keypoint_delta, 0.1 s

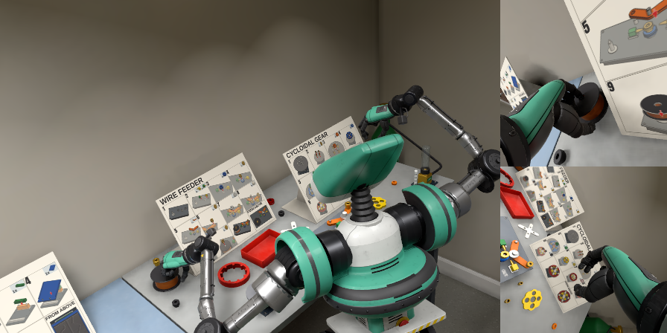R 345 833 1670, -6 95 32, -94 -16 30, 32, tips 15 23 124, 24 70 125, 6 70 125, -10 40 66, -22 39 60. L -402 1131 1365, -28 96 9, 91 29 -30, 33, tips 15 -13 125, 15 -80 125, 6 -43 74, -10 -40 66, -21 -39 59. Base. Camera 1169, -6 48 88, 99 12 0

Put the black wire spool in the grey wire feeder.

R500500500504501498496499501t500499500i500500500m500500500r500500499l500499500 L499499501490498502508504496t500492499i500505500m500500500r500500500l501500500 B500500500
